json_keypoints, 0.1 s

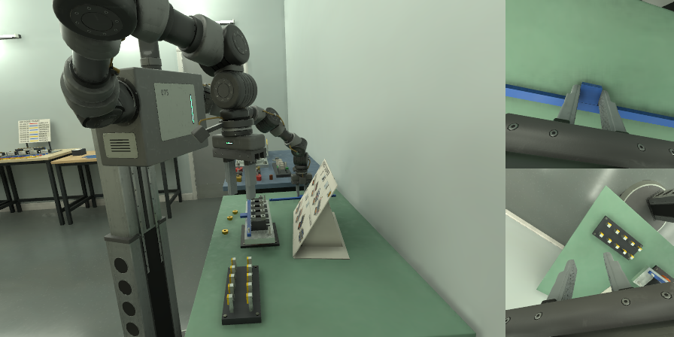R 449 -270 362, 0 0 -100, -94 35 0, 42. L 379 726 14, 0 0 -100, 93 37 0, 29. Base. Camera 690 -822 552, -35 91 -23, 94 34 -6
{"right": {"points": [449.7, -270.0, 482.4, 478.7, -281.0, 362.4, 420.2, -259.5, 362.5]}, "left": {"points": [379.4, 725.6, 134.0, 402.0, 735.0, 13.9, 356.1, 716.6, 14.0]}, "base": [0.0, 0.0, 0.000]}

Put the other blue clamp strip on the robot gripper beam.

{"right": {"points": [449.8, -270.0, 482.4, 478.8, -281.1, 362.4, 420.3, -259.5, 362.4]}, "left": {"points": [379.6, 724.7, 143.7, 388.8, 728.7, 23.7, 369.7, 721.1, 23.8]}, "base": [-0.2, 0.0, 0.000]}
